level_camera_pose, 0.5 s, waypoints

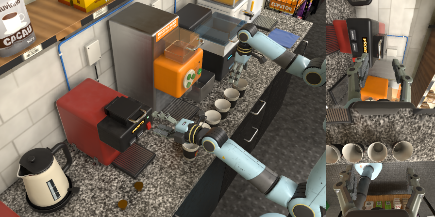R 349 977 1222, 0 100 0, 57 0 82, 104. L -26 853 813, -81 20 55, -17 -98 12, 56. Camera 1177, 0 70 72, 100 0 0
R587744555500600500557500582104 L493713453419520555483402512056

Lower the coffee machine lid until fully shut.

L499710449420520556484402511070
